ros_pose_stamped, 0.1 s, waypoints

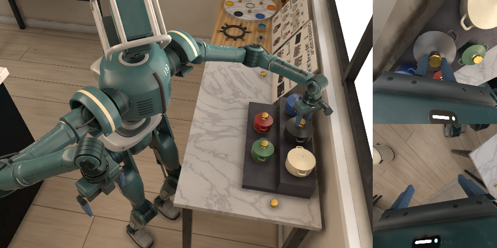R 275 -381 379, 0 0 -100, 0 100 0, 110. L 544 426 193, 0 0 -100, -49 -87 0, 31. Base. Camera 737 -598 1216, -41 52 -75, 78 63 1
right_pose: {position: {x: 0.2751, y: -0.3812, z: 0.3794}, orientation: {x: 0.000, y: -1.000, z: 0.000, w: 0.000}}
right_gripper: {position: 0.1100}
left_pose: {position: {x: 0.5439, y: 0.4264, z: 0.1929}, orientation: {x: 0.968, y: -0.252, z: 0.000, w: 0.001}}
left_gripper: {position: 0.0308}
base: {forward: 0.0000, left: 0.0000, turn_left: 0.000}

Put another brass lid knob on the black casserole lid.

right_pose: {position: {x: 0.2750, y: -0.3813, z: 0.3794}, orientation: {x: 0.000, y: -1.000, z: 0.000, w: 0.000}}
left_pose: {position: {x: 0.5445, y: 0.4272, z: 0.1908}, orientation: {x: 0.966, y: -0.258, z: 0.001, w: -0.001}}
left_gripper: {position: 0.0000}
base: {forward: -0.0001, left: -0.0002, turn_left: 0.000}
